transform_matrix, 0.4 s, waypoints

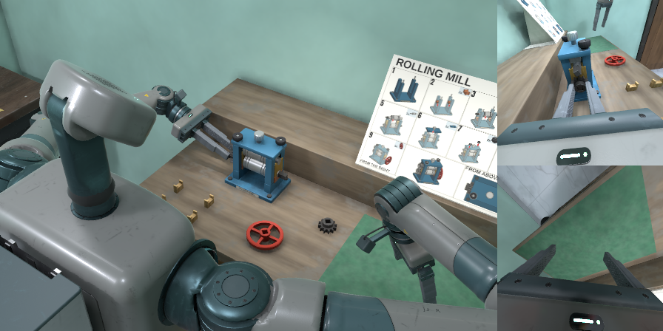R 506 -404 118, 25 -23 -94, 67 74 0, 120. L 690 205 71, 1 -94 -34, -100 0 -2, 28. Base. Camera -285 -490 1008, 65 42 -64, 55 -84 1
right matrix: -0.694 0.675 0.252 0.506 0.635 0.738 -0.229 -0.404 -0.340 0.001 -0.940 0.118; gripper: 0.120
left matrix: -0.018 -1.000 0.009 0.690 -0.341 -0.002 -0.940 0.205 0.940 -0.020 -0.340 0.071; gripper: 0.028
base: 0.000 0.000 0.000

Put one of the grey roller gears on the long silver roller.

left matrix: -0.017 -1.000 0.009 0.689 -0.337 -0.003 -0.942 0.200 0.941 -0.019 -0.336 0.071; gripper: 0.018
